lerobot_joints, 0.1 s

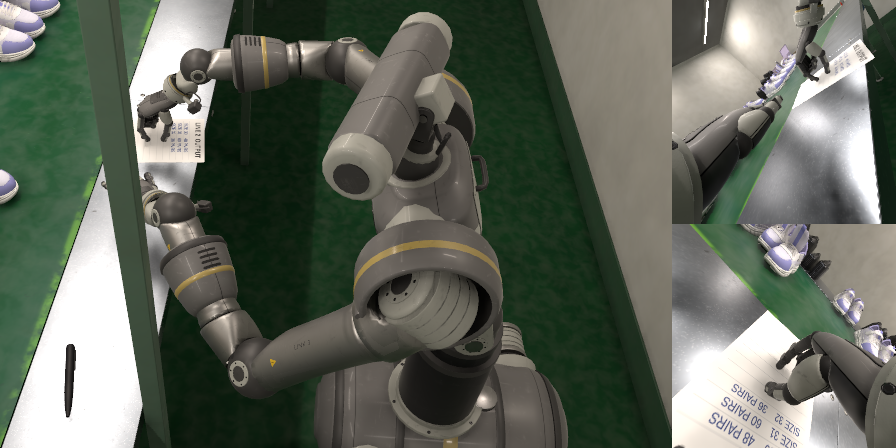R joints 58 67 -40 84 71 -47 1, 671 -449 818, 0 0 -100, 99 14 0, 11, tips 18 22 104, 18 56 105, 5 37 62, -9 34 56, -18 33 50. L joints 62 -1 -54 86 20 -52 9, 654 -203 838, 27 -25 -93, -58 73 -36, 24, tips 47 -87 63, 23 -121 81, 4 -127 89, -15 -122 82, -33 -104 71. Torso joints 169. Camera 360 800 1910, -6 -69 -73, -99 -2 11
{"right_j1.pos": 58.0, "right_j2.pos": 66.9, "right_j3.pos": -39.8, "right_j4.pos": 83.7, "right_j5.pos": 70.9, "right_j6.pos": -47.5, "right_j7.pos": 0.8, "right_grip.pos": 14, "right_thumb_x.pos": 17.6, "right_thumb_y.pos": 22.2, "right_thumb_z.pos": 104.5, "right_index_x.pos": 18.0, "right_index_y.pos": 55.7, "right_index_z.pos": 105.2, "right_middle_x.pos": 5.0, "right_middle_y.pos": 36.7, "right_middle_z.pos": 62.3, "right_ring_x.pos": -8.6, "right_ring_y.pos": 33.6, "right_ring_z.pos": 56.2, "right_little_x.pos": -17.7, "right_little_y.pos": 33.1, "right_little_z.pos": 50.4, "left_j1.pos": 62.3, "left_j2.pos": -1.2, "left_j3.pos": -53.6, "left_j4.pos": 85.9, "left_j5.pos": 20.3, "left_j6.pos": -51.7, "left_j7.pos": 8.6, "left_grip.pos": 30, "left_thumb_x.pos": 47.1, "left_thumb_y.pos": -86.8, "left_thumb_z.pos": 62.5, "left_index_x.pos": 22.7, "left_index_y.pos": -121.0, "left_index_z.pos": 81.2, "left_middle_x.pos": 3.9, "left_middle_y.pos": -126.7, "left_middle_z.pos": 88.6, "left_ring_x.pos": -15.1, "left_ring_y.pos": -122.0, "left_ring_z.pos": 81.6, "left_little_x.pos": -33.3, "left_little_y.pos": -103.7, "left_little_z.pos": 71.0, "t1.pos": 169.0}

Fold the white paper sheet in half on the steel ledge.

{"right_j1.pos": 57.6, "right_j2.pos": 66.6, "right_j3.pos": -40.0, "right_j4.pos": 83.3, "right_j5.pos": 70.9, "right_j6.pos": -46.9, "right_j7.pos": 0.6, "right_grip.pos": 14, "right_thumb_x.pos": 13.6, "right_thumb_y.pos": 23.2, "right_thumb_z.pos": 104.5, "right_index_x.pos": 18.1, "right_index_y.pos": 55.9, "right_index_z.pos": 105.2, "right_middle_x.pos": 4.8, "right_middle_y.pos": 36.6, "right_middle_z.pos": 62.8, "right_ring_x.pos": -8.7, "right_ring_y.pos": 33.9, "right_ring_z.pos": 56.0, "right_little_x.pos": -17.8, "right_little_y.pos": 32.6, "right_little_z.pos": 50.7, "left_j1.pos": 62.5, "left_j2.pos": -1.4, "left_j3.pos": -53.6, "left_j4.pos": 85.8, "left_j5.pos": 20.3, "left_j6.pos": -51.8, "left_j7.pos": 8.6, "left_grip.pos": 31, "left_thumb_x.pos": 47.1, "left_thumb_y.pos": -86.8, "left_thumb_z.pos": 62.5, "left_index_x.pos": 22.9, "left_index_y.pos": -121.1, "left_index_z.pos": 81.7, "left_middle_x.pos": 3.8, "left_middle_y.pos": -129.0, "left_middle_z.pos": 85.1, "left_ring_x.pos": -15.2, "left_ring_y.pos": -122.1, "left_ring_z.pos": 81.5, "left_little_x.pos": -33.4, "left_little_y.pos": -103.7, "left_little_z.pos": 71.0, "t1.pos": 168.1}
